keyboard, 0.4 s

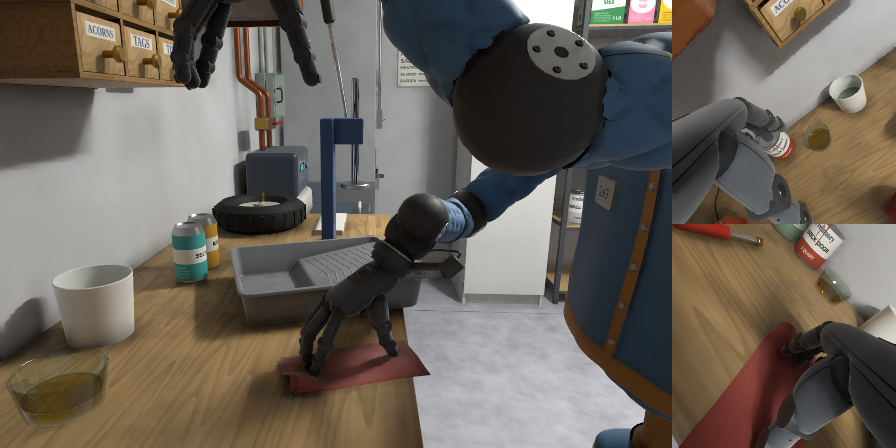R 21 350 618, -4 100 2, -94 -4 -34, 96, tips 16 -17 119, 29 106 123, 6 107 125, -18 107 121. L -84 -30 514, 0 100 0, 100 0 -7, 96, tips 17 13 122, 29 -106 123, 6 -107 125, -18 -107 121. Camera 365, 0 24 97, 100 1 0

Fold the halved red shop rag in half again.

R> x5 thumb 0 4 1
